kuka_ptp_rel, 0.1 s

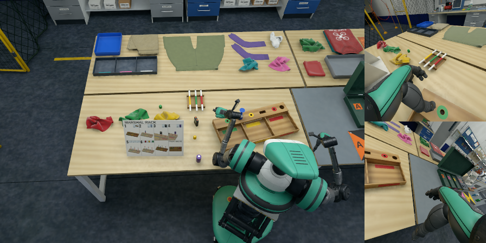R joints 50 37 -25 130 40 -114 45, 451 -168 256, 0 0 -100, 100 0 0, 96, tips 15 -12 123, 21 106 124, 4 106 125, -13 107 122, -28 104 102. L joints 8 18 27 134 -13 -109 74, 386 485 176, 45 4 -89, 12 -99 1, 67, tips 15 -6 124, 24 -87 125, 6 -88 125, -10 -41 66, -21 -39 59. Torso joints 258. Base. Camera -669 169 1725, 45 29 -84, 54 -84 0

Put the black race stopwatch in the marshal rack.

L: PTP_REL {A1 -0.16, A2 -0.06, A3 1.02, A4 -0.53, A5 -1.43, A6 -0.50, A7 1.03}
L: GRIP(60.7)
L: SET_thumb({thumb_x 0.0, thumb_y -3.8, thumb_z 0.0})
L: SET_index({index_x 0.8, index_y 1.0, index_z 0.0})
L: SET_middle({middle_x 0.0, middle_y 1.2, middle_z 0.0})
